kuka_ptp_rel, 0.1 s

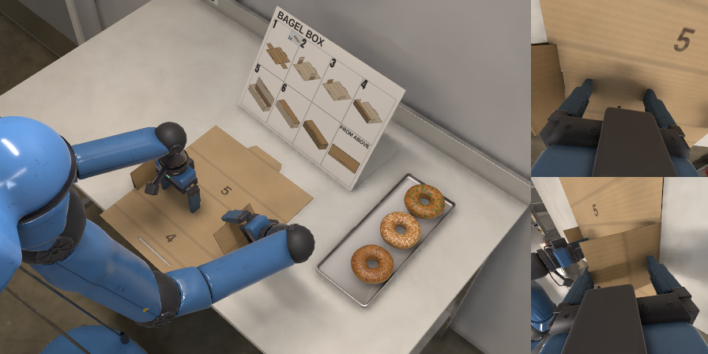R joints 16 11 70 46 -95 -17, 477 -163 75, 1 74 -68, 0 -68 -74, 94. L joints -22 15 67 0 -82 22, 483 52 15, 0 0 -100, -1 -100 0, 94. Torso joints 817. Base. Camera -57 -720 1356, 44 39 -81, 67 -74 0

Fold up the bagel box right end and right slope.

R: PTP_REL {A1 -0.20, A2 -0.05, A3 0.29, A4 -0.61, A5 0.02, A6 0.23}
R: GRIP(93.6)
